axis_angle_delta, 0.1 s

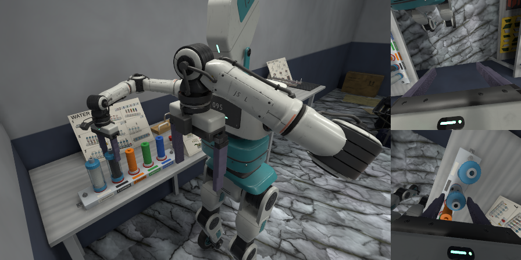R 450 -366 972, 0 0 -100, 28 -96 0, 71. L 406 170 1186, 0 0 -100, 0 100 0, 128. Base. Camera 669 468 1516, -58 -66 -48, -74 67 -2

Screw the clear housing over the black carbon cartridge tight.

right position: 0.0 0.0 0.0; rotation: 0.00 0.00 1.00 23.5
base: 0.0 0.0 0.0
